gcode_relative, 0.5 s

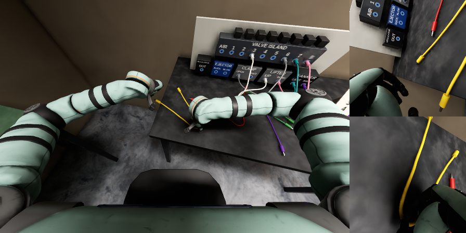R 371 -116 9, -29 -36 -89, 87 28 -40, 0, tips 14 30 92, 16 43 92, 5 38 53. L 523 98 92, 31 29 -91, -75 66 -5, 13, tips 14 -21 90, 14 -58 91, 6 -36 62. Base. Head 0 52. Camera 124 0 519, 52 0 -85, 0 -100 0

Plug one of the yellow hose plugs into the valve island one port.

T1 G91 G1 X0.0 Y0.0 Z0.0 A0.0 B0.0 C0.0 S0.2
T2 G91 G1 X2.3 Y-11.7 Z-15.4 A-0.1 B-0.2 C1.6 S12.9
